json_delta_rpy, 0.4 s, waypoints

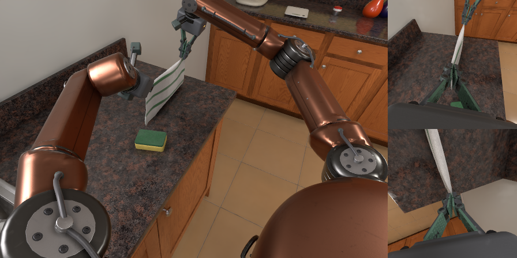R 701 -605 1071, 27 -17 -95, 96 5 26, 2. L 690 -337 1072, 25 -74 -62, -96 -10 -27, 2. Camera 282 189 1511, 29 -66 -69, -89 -45 5

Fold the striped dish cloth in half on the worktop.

{"right": {"position": {"x": -62.2, "y": -2.9, "z": -52.5}, "rotation": {"roll": 0.3, "pitch": -1.7, "yaw": -0.1}, "grip": 0.03}, "left": {"position": {"x": -62.3, "y": -2.8, "z": -52.2}, "rotation": {"roll": 0.3, "pitch": -1.6, "yaw": 0.2}, "grip": 0.00}}
